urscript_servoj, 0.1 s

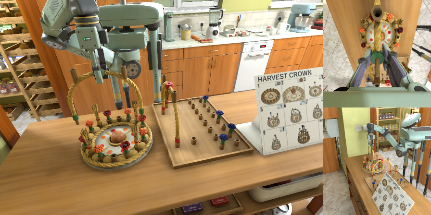R joints 59 122 -60 94 -53 112 132, 630 -2 313, 1 0 -100, -99 -15 -1, 27. Torso joints 618. Base. Camera 1153 221 522, -84 -4 -54, -3 100 -4
servoj([1.0382, 2.1348, -1.0539, 1.6465, -0.9247, 1.9499, 2.3056])
rq_move(199)
set_torso([0.618])
set_base([0.000, 0.000, 0.0000])

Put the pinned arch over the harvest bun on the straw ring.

servoj([1.0864, 2.0840, -1.0499, 1.7722, -0.9244, 1.9025, 2.3530])
rq_move(216)
set_base([0.000, 0.000, -0.0003])
